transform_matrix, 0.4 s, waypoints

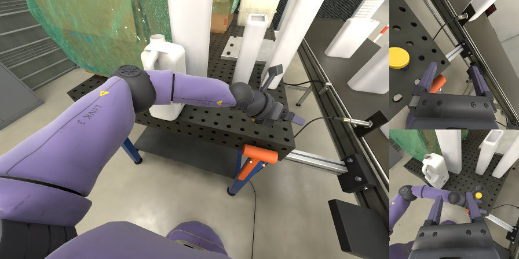R 350 -56 388, 69 53 -50, 61 -80 -1, 45. L 457 -141 107, 34 -82 -46, -67 -56 50, 68. Camera 126 22 378, 60 20 -77, 31 -95 0
right matrix: 0.400 0.606 0.688 0.350 0.299 -0.795 0.527 -0.056 0.866 -0.005 -0.499 0.388; gripper: 0.045
left matrix: 0.665 -0.667 0.337 0.457 -0.141 -0.555 -0.820 -0.141 0.734 0.497 -0.463 0.107; gripper: 0.068

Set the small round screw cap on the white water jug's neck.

right matrix: 0.400 0.607 0.687 0.350 0.299 -0.795 0.528 -0.056 0.866 -0.006 -0.499 0.388
left matrix: 0.501 -0.638 0.585 0.519 -0.351 -0.768 -0.536 -0.093 0.791 0.064 -0.608 0.065
